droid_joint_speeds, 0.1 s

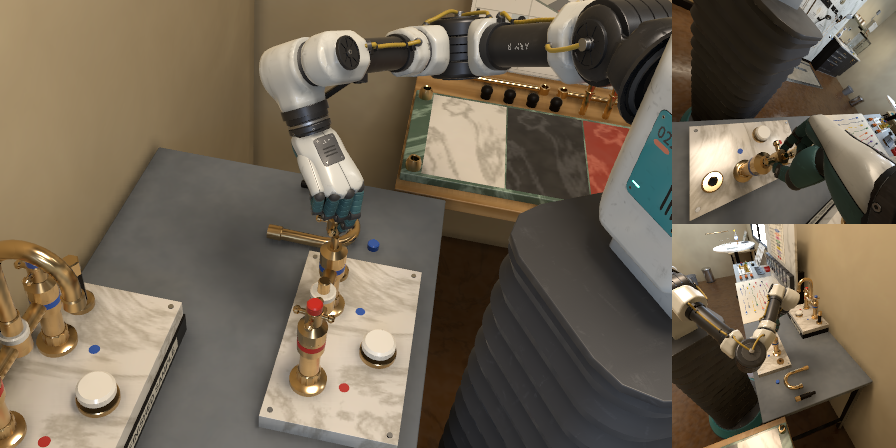R joints 3 60 122 101 -97 -70, 307 -297 226, 0 0 -100, -29 96 0, 7, tips 15 32 124, 15 65 125, 7 45 63, -10 42 56, -22 42 51. Torso joints 449. Base. Camera 619 407 938, -30 -67 -69, -94 33 8

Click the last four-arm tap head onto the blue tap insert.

[0.04, -0.06, 0.00, -0.04, -0.10, 0.03, 1.00, -0.013, -0.001, 0.001, 0.000, 0.000, 0.000, 0.000, 0.000, 0.000, -0.002, 0.011, -0.002, 0.000, 0.000, 0.000, 0.000, 0.000, 0.000, 0.00]
